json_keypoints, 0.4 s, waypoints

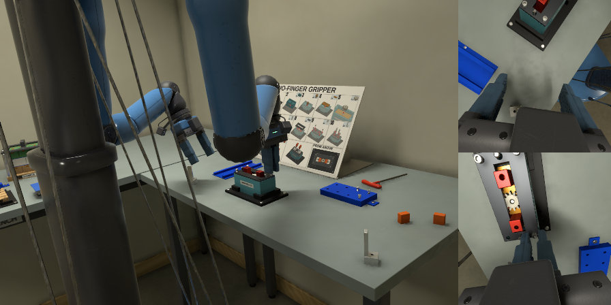R 411 -39 887, 0 0 -100, 98 -17 0, 12. L 360 195 909, 11 -43 -90, -97 -24 0, 80. Base. Camera -410 -699 1238, 68 68 -27, 68 -72 -10
{"right": {"points": [410.6, -38.6, 1007.4, 395.2, -35.8, 887.3, 427.2, -41.4, 887.5]}, "left": {"points": [347.5, 246.5, 1016.8, 311.6, 183.0, 909.1, 408.9, 207.6, 908.9]}, "base": [0.0, 0.0, 0.000]}

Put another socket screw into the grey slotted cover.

{"right": {"points": [414.5, -50.6, 1026.9, 397.0, -47.5, 906.8, 432.9, -53.8, 906.9]}, "left": {"points": [347.6, 246.4, 1016.7, 311.7, 183.0, 909.0, 409.0, 207.5, 908.9]}, "base": [0.0, 0.0, 0.001]}
